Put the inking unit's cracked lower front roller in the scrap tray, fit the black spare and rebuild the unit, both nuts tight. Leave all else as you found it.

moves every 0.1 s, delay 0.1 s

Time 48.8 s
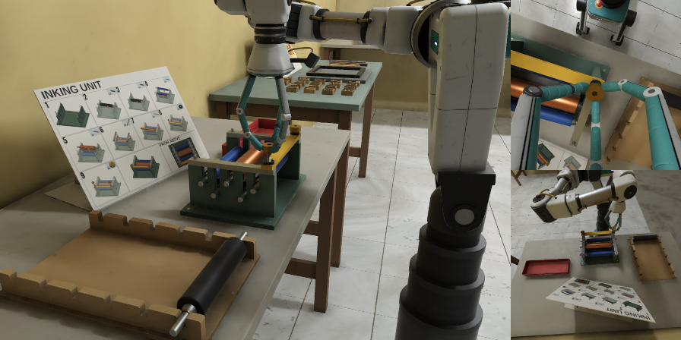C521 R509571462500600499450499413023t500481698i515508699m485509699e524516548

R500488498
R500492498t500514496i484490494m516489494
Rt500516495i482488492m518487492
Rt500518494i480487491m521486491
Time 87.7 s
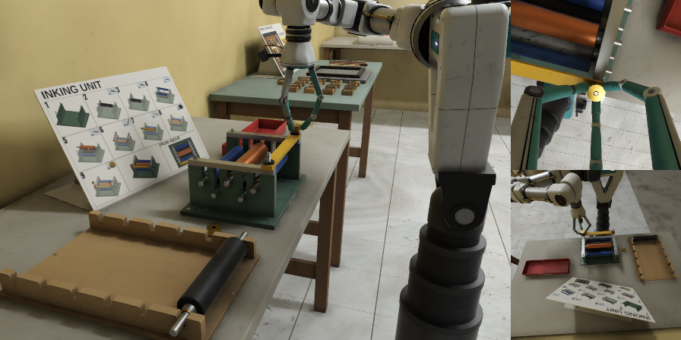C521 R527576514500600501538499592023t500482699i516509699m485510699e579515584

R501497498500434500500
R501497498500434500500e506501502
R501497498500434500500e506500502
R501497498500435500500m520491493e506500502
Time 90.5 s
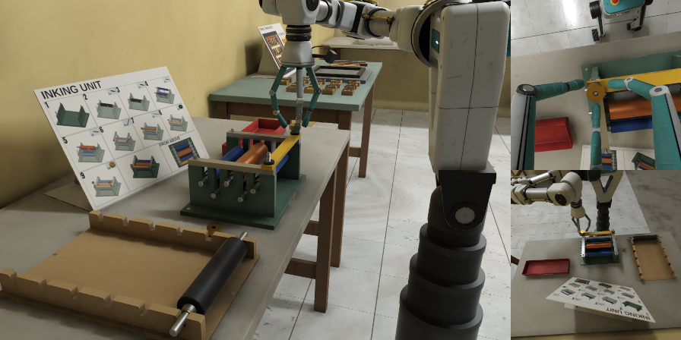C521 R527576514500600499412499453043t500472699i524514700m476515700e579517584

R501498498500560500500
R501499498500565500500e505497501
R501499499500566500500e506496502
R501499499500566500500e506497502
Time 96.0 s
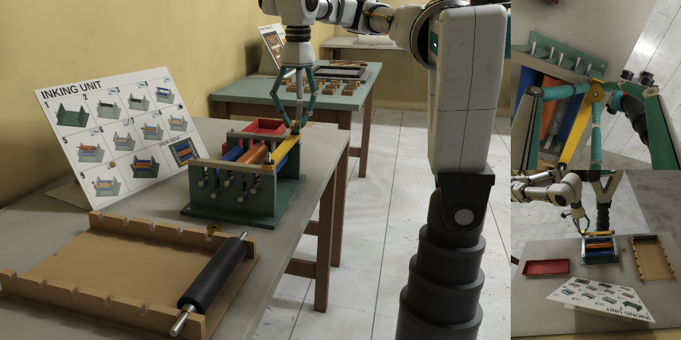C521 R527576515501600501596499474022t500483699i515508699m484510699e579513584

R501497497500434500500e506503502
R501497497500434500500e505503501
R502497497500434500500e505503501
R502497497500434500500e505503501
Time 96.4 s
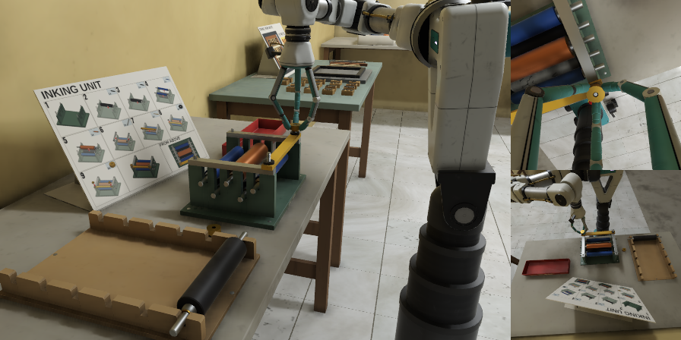C521 R527576514500600501585499553022t500483699i515508699m484510699e579514584

R502497497500434500500i474489490e506503502
R503497497500434500500e507503502
R503497498500434499500e506503502
R503497498500434499500e506503502
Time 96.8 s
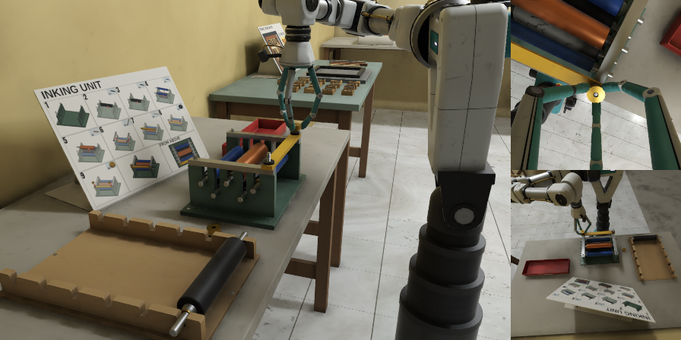C521 R526576514499600501519499598022t500483699i514509699m484510699e579514584

R503497499500434499500e505503501
R503496499500434500500e506503501
R502496499500434500500e505503501
R502496499500434500500e504502500
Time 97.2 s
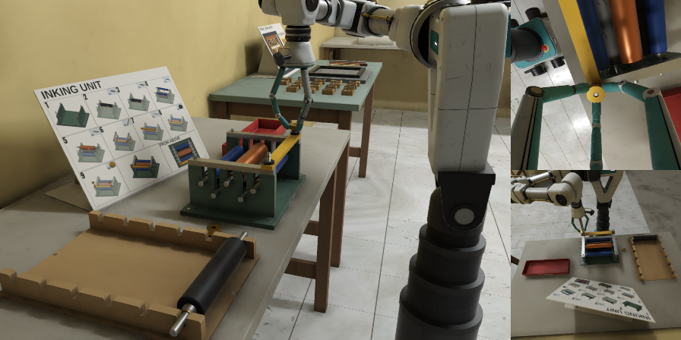C521 R527576514499600500441499581022t500483699i514509699m484510699e579515584

R502497499500434499500e504502501
R501497500500434500500e504502500
R501497500500434500500e505502501
R500497500500434500500
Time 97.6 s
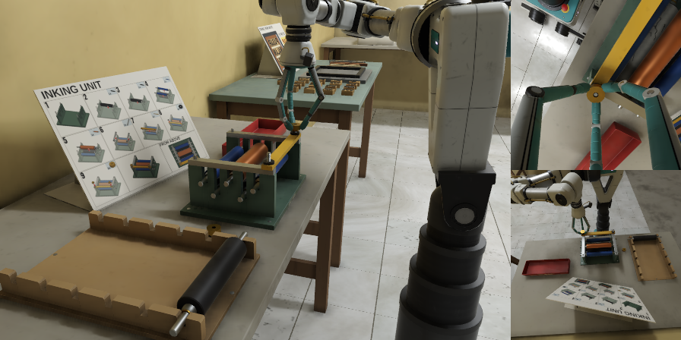C521 R527576514499600499401499511022t500483699i514509699m484510699e579516584

R500496500501438500500
R500496500501457500500
hold
Rt500518494i474489489m526486489
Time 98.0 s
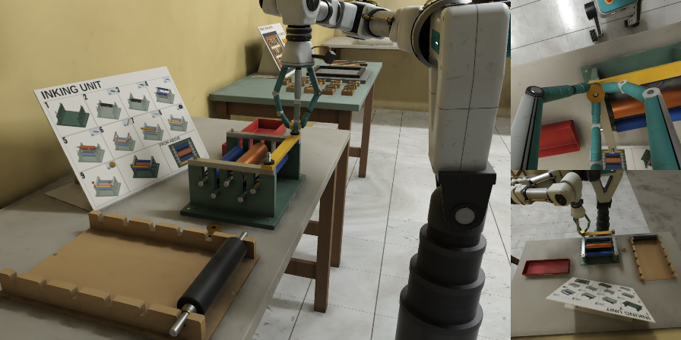C521 R527576514500600499415500447022t500483699i514509699m484510699e579517584

R499497499
hold
Rt500514496i480491492m519490493
Rt500505499i493497498m507496498
Rt500499500i501500500m499500500
Ri501501500m499501500
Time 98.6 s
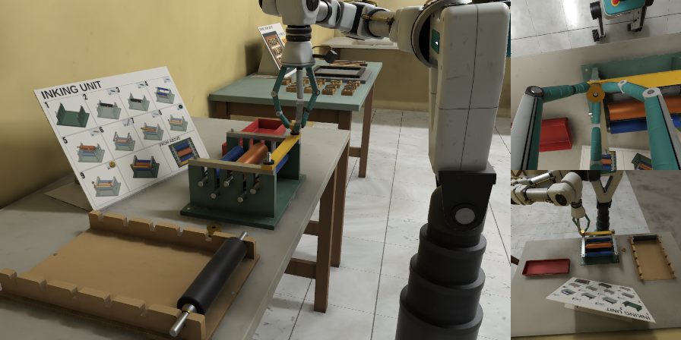C521 R527576514500600499416500445025t500482699i515509700m483511700e578517584

R500497499t500499500i501501500m498501500
R500498499500500500500t500499500i501502500m498501500
Rt500495500i505504500m495503500
Rt500491500i508505500m495503500
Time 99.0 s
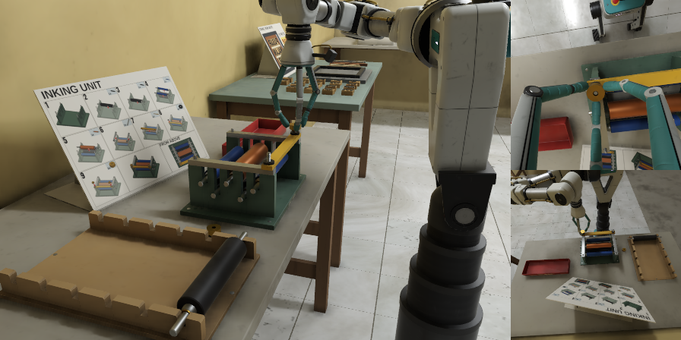C521 R527575514500600499416500445031t500479699i518511700m480512700e578517584

Ri506503500m496502500
Rt500497500
R501498498500504500500
R501498498500523500500
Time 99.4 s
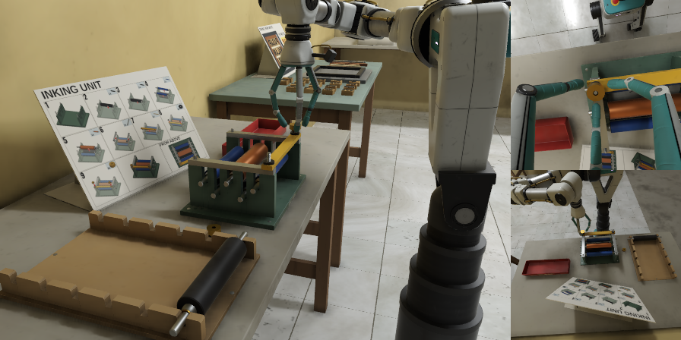C521 R527575514500600499416500446043t500472699i524514700m476514700e578517584

R501498499500544500500
R501499499500559500500e507497502
R501499499500564500500e506496501
R501499498500566501500e506496501
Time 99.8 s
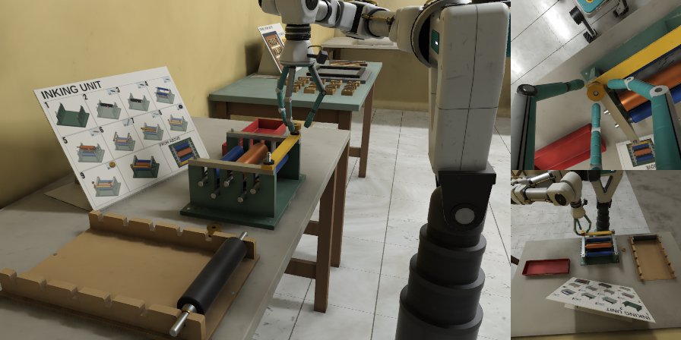C521 R527575514500600499400500507043t500472699i524514700m476514700e579516584

R501500498500566500500e506498501
R501499499500566500500
R502499499500566500500
R501499499500566500500
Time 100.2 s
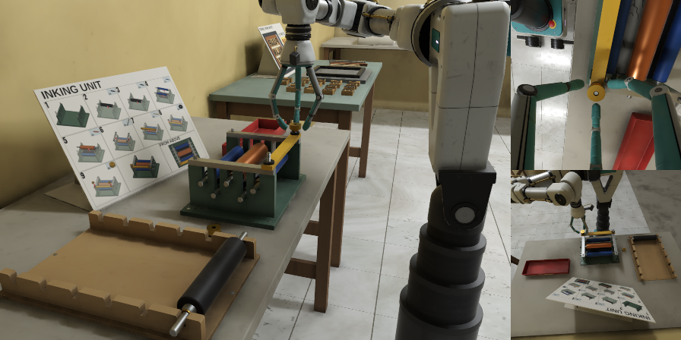C521 R527575514499600500437500578043t500472699i524514700m476514700e579515584

R501499499500566500500
R500498499500566500500e505497501
R500498498501565500500e504496502
R500499498501565501500e504496501
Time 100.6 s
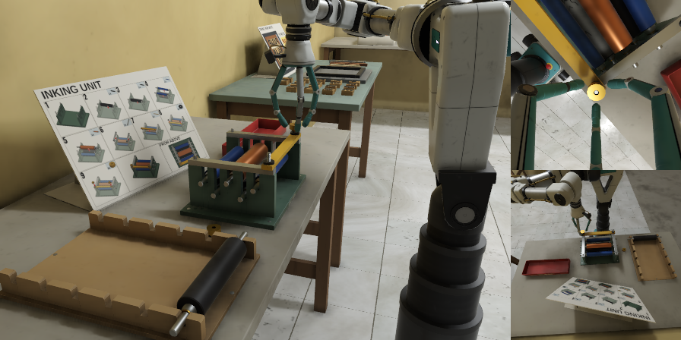C521 R527575514500600500515500599043t500472699i524514700m476514700e579515584

R501499498501565501500e504498501
R501500499500566500500e505499501
R501499499500566500500e506499502
R500499499500566500500e506499502
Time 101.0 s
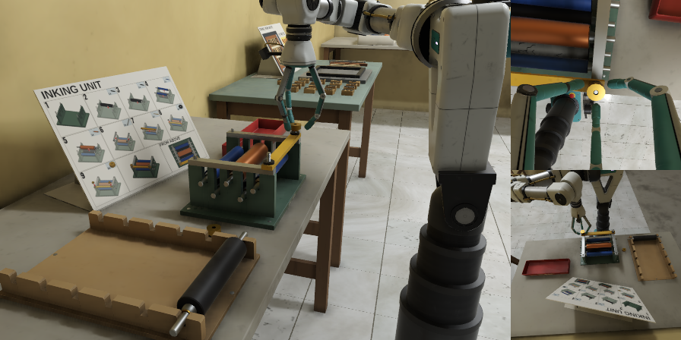C521 R527575514500600501582499557043t500472699i524514700m476514700e579514584

R501498499500566500500
R501499499500566500500
R500499499500566500500
R500499499500566500500
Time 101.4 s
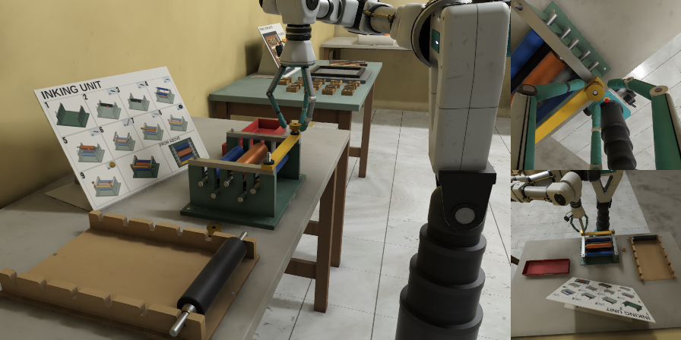C521 R527575514501600500598499478043t500472699i524514700m476514700e580513584

R500499499501565500500e504496501
R500499499501565500500
R500499498500566500500
R501499498500566501500
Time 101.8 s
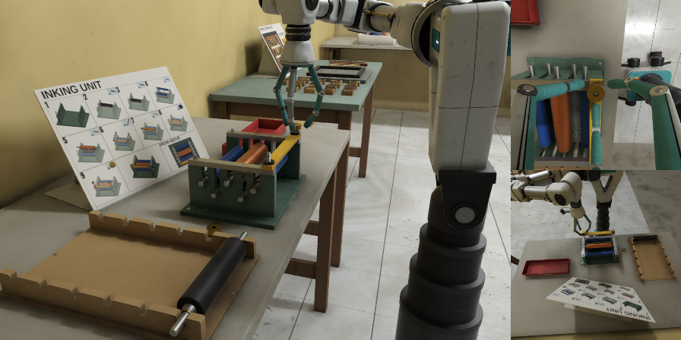C521 R527575514501600500551500414043t500472699i524514700m476514700e580512584

R501499498500566500500
R501499498500565500500e504498501
R500499498500562500500e504496501
R500499498500543500500
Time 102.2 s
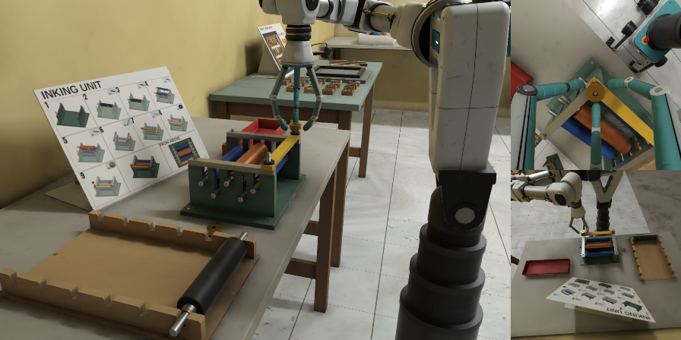C521 R527576514500600500472500404043t500472699i524514700m476514700e580511584

hold
R502499498500506500500
R501499499
hold
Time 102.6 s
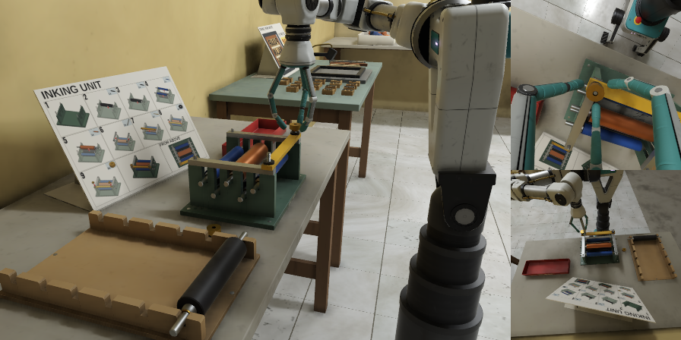C521 R527575514500600499455500411043t500472699i524514700m476514700e580511584

Rt500503500i497498500m503498500
Rt500505500i495497500m505497500
Rt500505500i495497500m505497500
Rt500505500i495497500m505497500
Rt500505500i495497500m505497500
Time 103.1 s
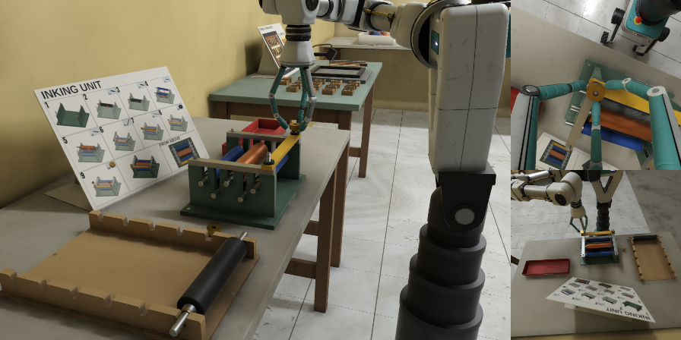C521 R527575514500600499455500411032t500477699i519511700m481511700e580511584

Rt500505500i495497500m505497500
Rt500505500i499499499m501499499
Rt500504499i494496498m506496498
Rt500511496i484491494m516490494
Rt500517493i476486490m524485490
R501499498500496500500t500519493i475485489m525485489
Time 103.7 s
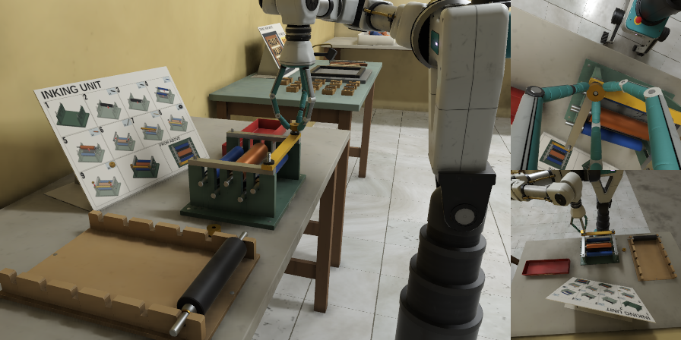C521 R527576514500600499455500411023t500482699i515510699m485509700e580511584

R501499498500477500500
R501498498500456500500
R501498498500441500500i477485490
R500498498500436500500e504501501
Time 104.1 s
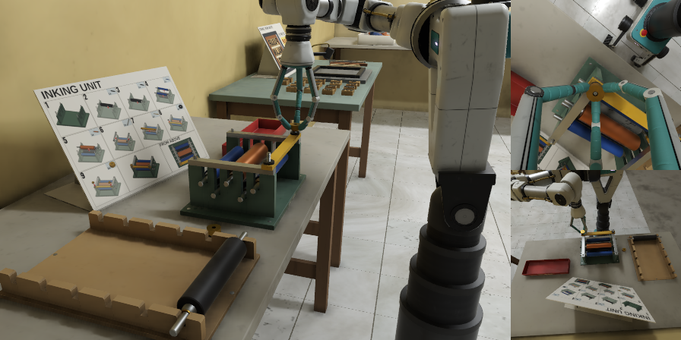C521 R527576514501600499497499400022t500482699i514510699m485509699e580512584

R500498498500434500500
R500497498501434500500
R501497498501434500500
R500497498500434500500
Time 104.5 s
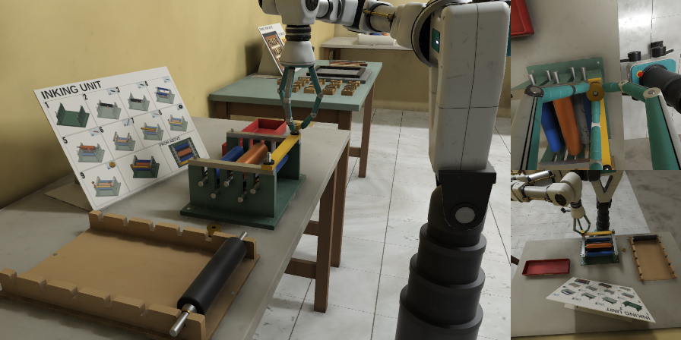C521 R527575514501600501571500430022t500482699i514510699m485509699e579513584

R500497498500434500500i478484490e505502502
R500497498500434500500e505501502
R500497498500435500500e505501502
R500497498500435500500e504502501
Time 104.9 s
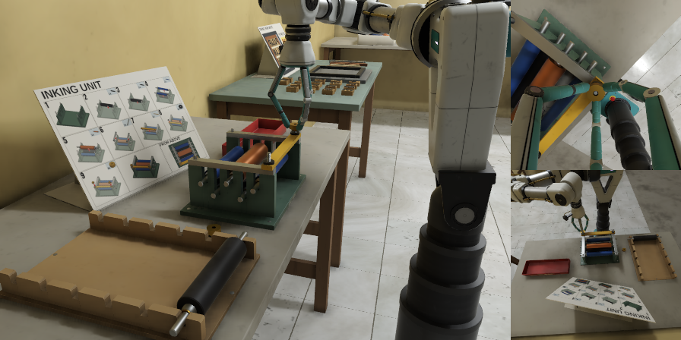C521 R527575514501600501599499515022t500482699i515510699m485510699e579513584

R500497498500434500500e505503502
R501497498500434500500e505503501
R501499498500434500500e506504502
R500499499500434500500e506503502
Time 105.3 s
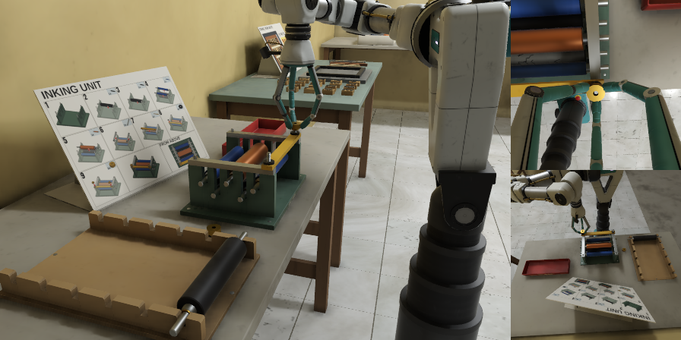C521 R527575514500600501556499583022t500482699i515509699m486510699e579514584

R500499498500434500500e506503503
R500499498500434500500
R501498498500435500500
R501498498500435500500
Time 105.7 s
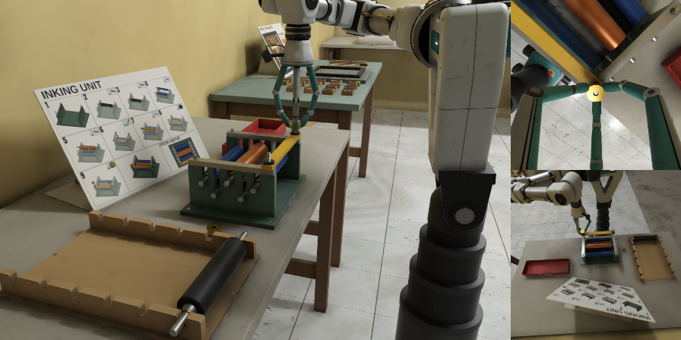C521 R527575514499600501488499599022t500482699i515509699m486510699e578515584

R501498498500434500500
R501499498500434500500i477485490m523484490e506501502
R501499498500434500500e506500501
R501498499500434500500
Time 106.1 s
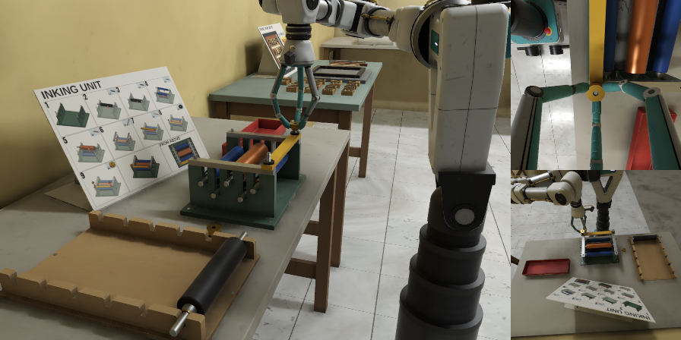C521 R527575514499600500419499559022t500482699i515509699m485510699e578515584

R501498499500434500500
R502499499500435500500
R501499499501435499500
R501499498501438500500e503501501
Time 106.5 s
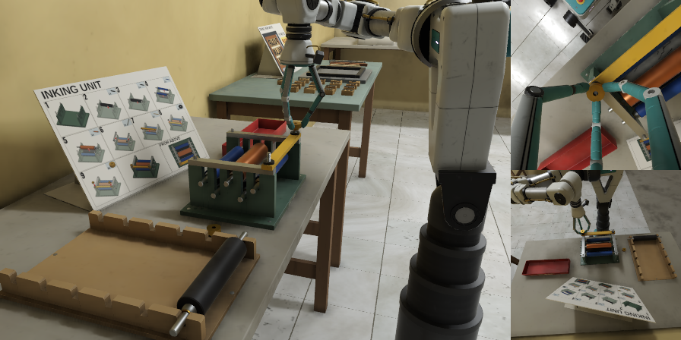C521 R527575514499600499402499481022t500482699i515509699m485510699e579517584

R501499498500457500500
R502498498500479500500
R502498499
Ri477484490m523483490
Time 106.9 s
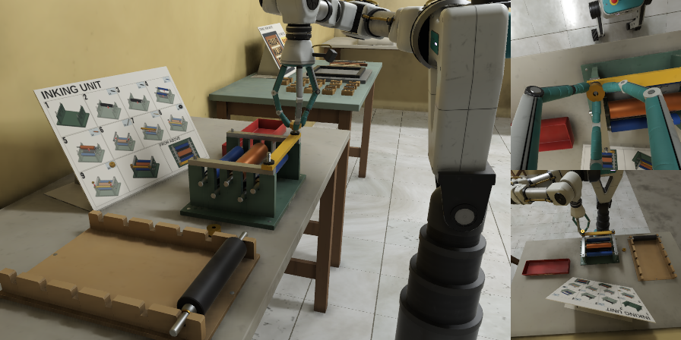C521 R527575514500600499416499446022t500482699i515509699m485510699e579517584

hold
R501498498500500500500
R501497498
R501495498
R501492499
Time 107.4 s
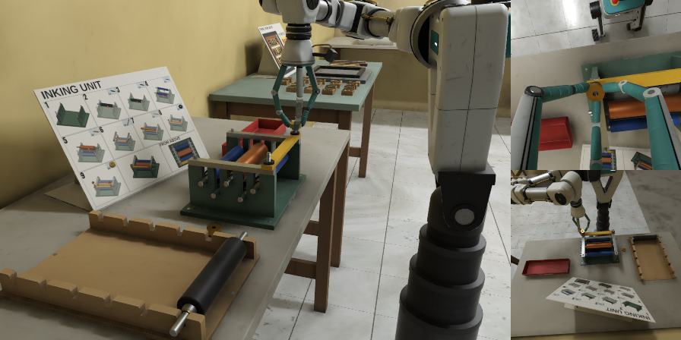C521 R527575514500600499416499446022t500482699i514509699m485509699e578516584

R501490499
R501488499
R501486499
R501484499
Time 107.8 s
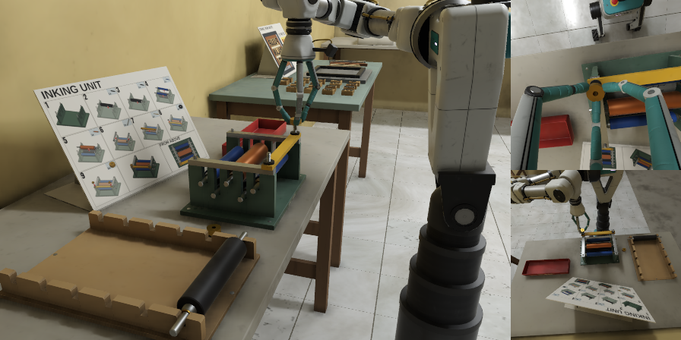C521 R527570514500600499416499446022t500482699i515509699m485509699e578515584

R501484499
R502488502500502500500
R504494507500506500500
R507499514500510500500
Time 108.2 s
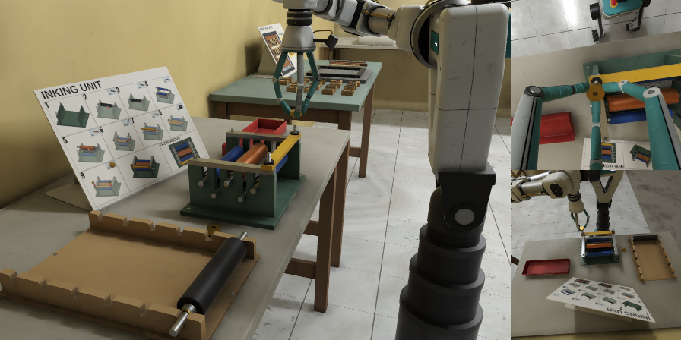C521 R527567515500600499415499448022t500482699i515509699m485509699e579514584

R509500520501513500500
R510501526501517500500
R511501530500520500500i478483490
R511501533500521500500
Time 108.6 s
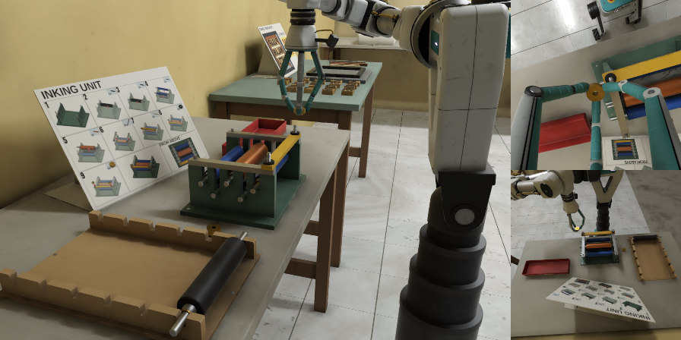C521 R531568524500600499406499466022t500482699i515509699m485509699e591515586

R511501533500521500500
R510501531501522500500
R509503528501522500500
R508507522501522500500i477485490m522483490
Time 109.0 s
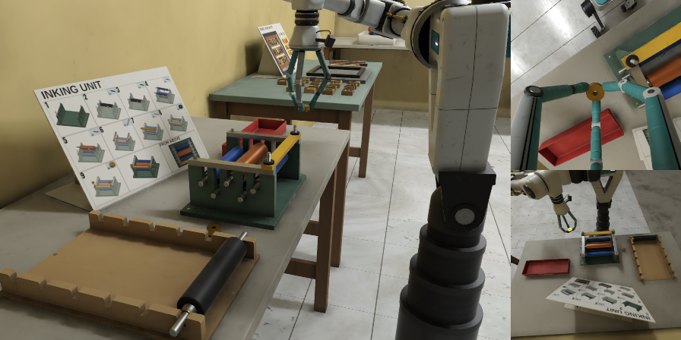C521 R534569536500600500400500493022t500482699i515508699m486509699e604516587

R507513515500522500500
R506517508500522500500
R505520504500522500500
R503521501501521500500
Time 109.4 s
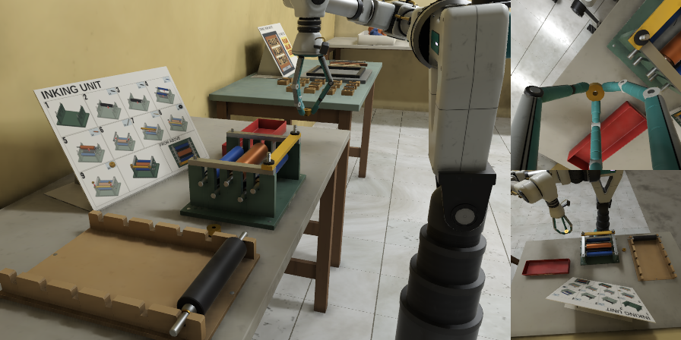C521 R537575541500600499402500520022t500482699i515509699m485509699e611517586

R502522500501521500500
R502522500500522501500
R503522500500522501500
R503522501500522501500
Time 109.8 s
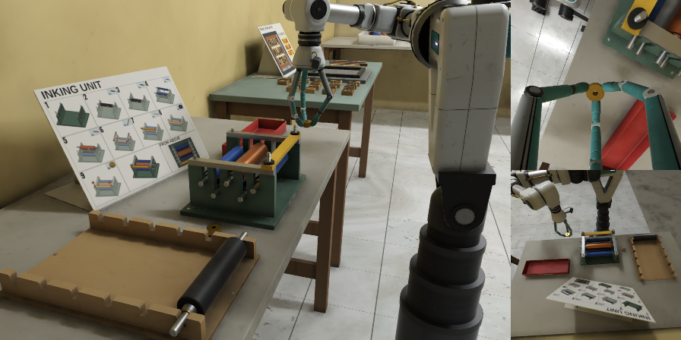C521 R537583542499600500411499546022t500482699i515509699m485509699e613518586

R502522501500521500500
R501524501500521500500
R501527501500519500500
R501533500500514500500
